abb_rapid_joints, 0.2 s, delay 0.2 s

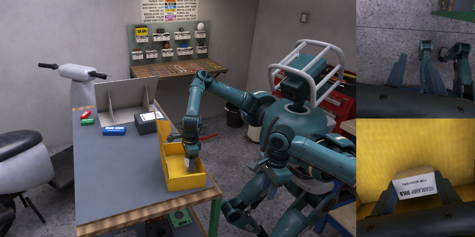R joints 119 25 -118 95 -64 75 -110, 467 -97 886, 0 0 -100, -16 -99 0, 58. L joints 137 60 -108 121 -59 98 -130, 339 241 998, 0 0 -100, -16 -99 0, 30. Torso joints 256. Base. Camera 822 690 1596, -31 -82 -49, -94 35 1
T_ROB_R: MoveAbsJ [119.2,24.5,-117.6,94.9,-63.9,74.9,-110.3], vmax, fine, tool0;
T_ROB_R: g_MoveTo 58.3;
T_ROB_L: MoveAbsJ [136.6,59.7,-108.1,120.5,-59.0,98.1,-130.1], vmax, fine, tool0;
T_ROB_L: g_MoveTo 29.9;
Set_torso [256.0];
Set_base [0.0,0.0,0.0];

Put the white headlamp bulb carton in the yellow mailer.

T_ROB_R: MoveAbsJ [119.0,24.4,-117.7,94.9,-64.1,74.5,-109.7], vmax, fine, tool0;
T_ROB_R: g_MoveTo 74.3;
